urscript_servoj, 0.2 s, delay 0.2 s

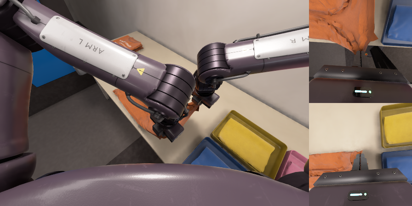R joints 131 35 -129 127 -75 3 43, 431 -216 222, 25 -26 -93, -76 -64 -2, 2. L joints 118 5 -99 123 -70 19 159, 281 -37 224, 2 1 -100, -77 -64 -2, 2. Torso joints 753. Base. Head 0 55. Camera 127 -1 653, 57 0 -82, 0 -100 0
servoj([2.2946, 0.6141, -2.2429, 2.2206, -1.3020, 0.0527, 0.7519]) # right
rq_move(250) # right
servoj([2.0673, 0.0845, -1.7235, 2.1532, -1.2217, 0.3371, 2.7815]) # left
rq_move(250) # left
set_torso([0.753])
set_base([0.000, 0.000, 0.0000])
set_head([-0.0004, 0.9607])

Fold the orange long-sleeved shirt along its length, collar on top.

servoj([2.3821, 0.5594, -2.2469, 2.1993, -1.3149, 0.1569, 0.7407]) # right
rq_move(255) # right
servoj([2.1089, 0.1320, -1.6746, 2.1390, -1.2486, 0.4292, 2.7470]) # left
rq_move(253) # left
set_base([0.000, 0.000, 0.0001])
